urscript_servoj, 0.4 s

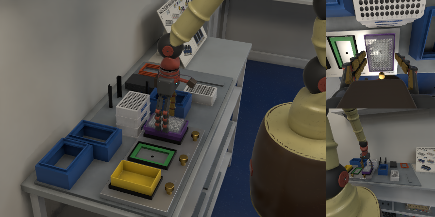R joints 7 7 36 103 0 34 7, 505 -61 952, 0 0 -100, -26 -97 0, 95. Torso joints 262. Base. Camera 443 1133 1752, 5 -84 -53, -100 -8 3
servoj([0.1294, 0.1137, 0.6352, 1.7972, -0.0004, 0.5905, 0.1290])
rq_move(72)
set_torso([0.262])
set_base([0.000, 0.000, 0.0000])

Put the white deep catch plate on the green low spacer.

servoj([0.1354, 0.0980, 0.6247, 1.8019, -0.0012, 0.6117, 0.1236])
rq_move(71)
set_base([0.000, 0.000, 0.0002])
